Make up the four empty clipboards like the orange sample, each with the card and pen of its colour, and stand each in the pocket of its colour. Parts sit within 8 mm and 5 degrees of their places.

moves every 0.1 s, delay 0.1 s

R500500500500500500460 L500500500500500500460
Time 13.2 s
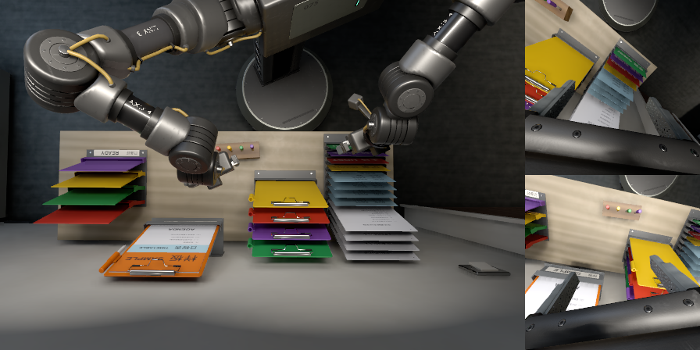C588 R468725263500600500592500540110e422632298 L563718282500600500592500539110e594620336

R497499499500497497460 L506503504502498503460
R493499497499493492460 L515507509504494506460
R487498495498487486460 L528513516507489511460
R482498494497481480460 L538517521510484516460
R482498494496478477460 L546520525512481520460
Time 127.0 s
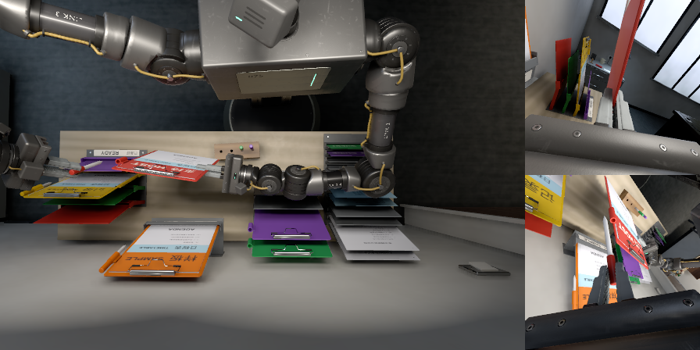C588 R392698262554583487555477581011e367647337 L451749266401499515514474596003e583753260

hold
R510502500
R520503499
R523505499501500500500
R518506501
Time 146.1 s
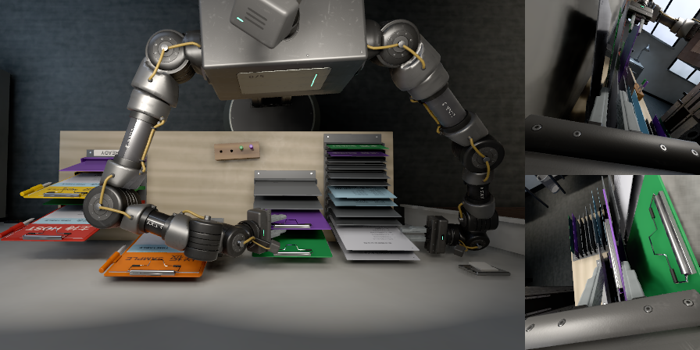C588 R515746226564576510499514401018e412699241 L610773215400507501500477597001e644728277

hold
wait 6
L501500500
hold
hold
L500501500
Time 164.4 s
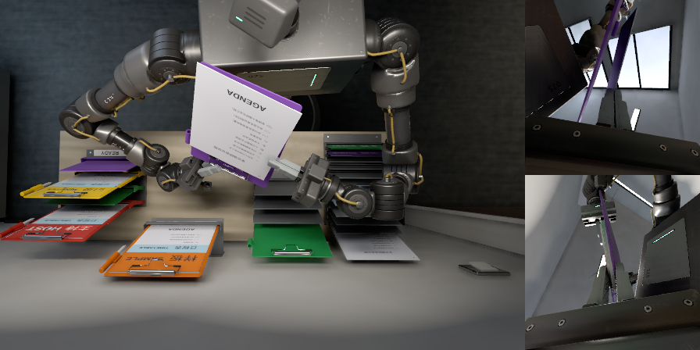C588 R472727267577437513534557575012e369745304 L504696269411493544463455419000e601749261

L503510504
hold
L500502501
hold
hold
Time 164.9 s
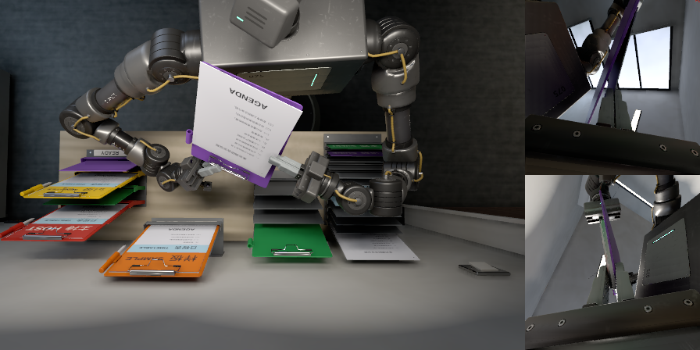C588 R472727267577438513534557575012e369745304 L505699270411493544463455419000e602751262

hold
hold
L500500501500500500510
L500500500500500500508
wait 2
L502499500
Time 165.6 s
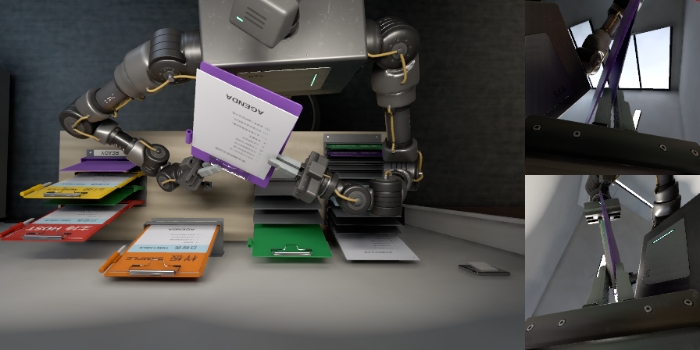C588 R472727267577438513534557575012e369745304 L505699270411493544464455419006e602751262

L509496497
L518493493499500501500
L525492489497500504500
L530492487494499509500
L537491484489499516500
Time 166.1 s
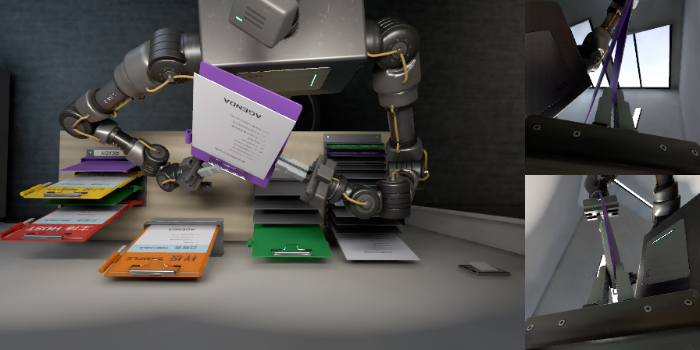C588 R472727267577438513534557575012e369745304 L512696267411491544465451420006e609750264

L544492482484498521500
L550498481480497522500
L553507481477496520508
L554519483474495517500
L554529486472493513500
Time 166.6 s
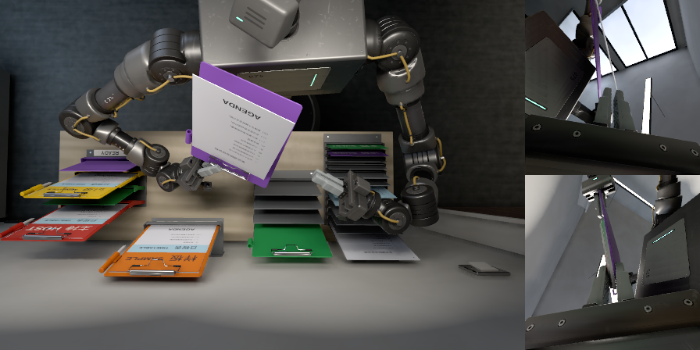C588 R472727267577438513534557575012e369745304 L535696257414476545491421440007e625751275

L550538489472492508500
L548543491473491505500
L546545493473491504500
L545547493473491503500
L544547493473490502500
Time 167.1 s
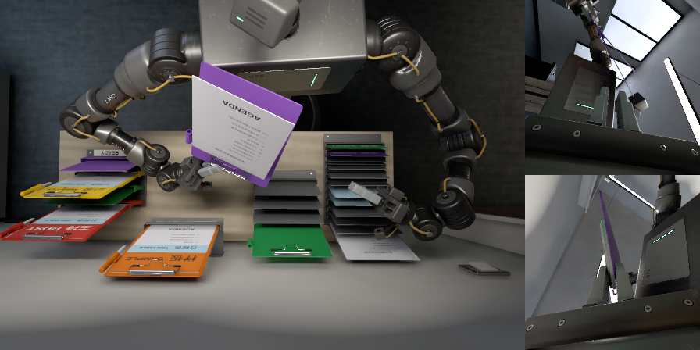C588 R472727267577438513534557575012e369745304 L560716252410485542508402483014e648736288

L543547493474490502500
L544547493474490502500
L544547493473490502500
L543546493473490502500
L543548493473490502500
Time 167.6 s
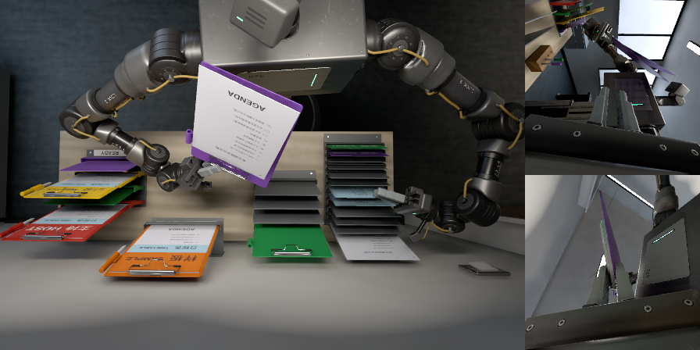C588 R472727267577438513534557575012e369745304 L585742248404498527511406533014e659720295

L544548492473490502500
L544548493473491502500
L543549494473491502500
L540550495474491501500
L537553496473492501500
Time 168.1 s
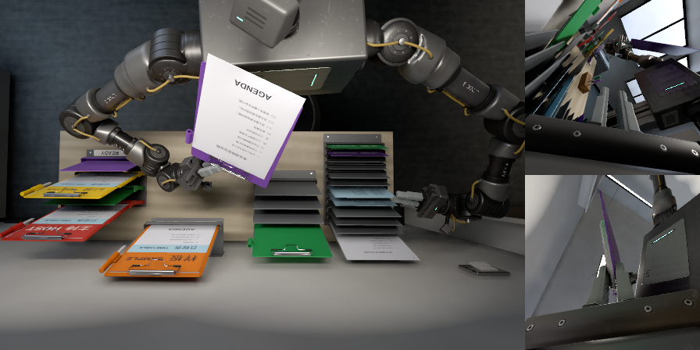C588 R472727267577438513534557575012e369745304 L607766244401503510505432573014e659717294

L531555498473494501500
L522557502474497500500
L512554506477499498500
L504544506482500498500
L500533506487500498500e487523495
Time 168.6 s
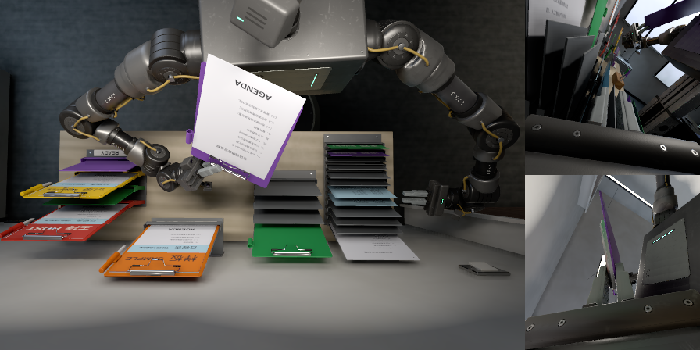C588 R472727267577438513534557575012e369745304 L618790244400505503501466594014e652733291

L498518503493500499500
hold
L499501500
hold
hold
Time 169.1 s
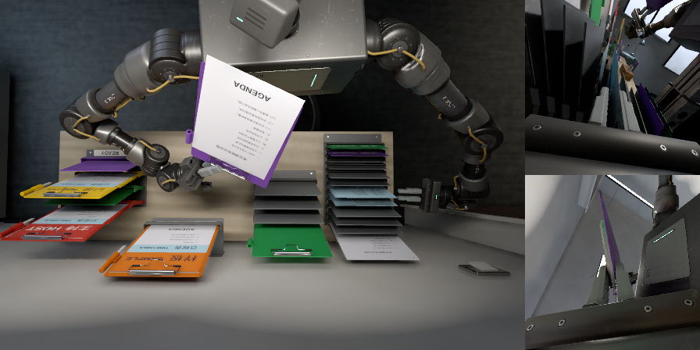C588 R472727267577438513534557575012e369745304 L618797246400507503501474597014e650736290

L492500500
L485500500
L481501501
L483501501499500500486
L489500501
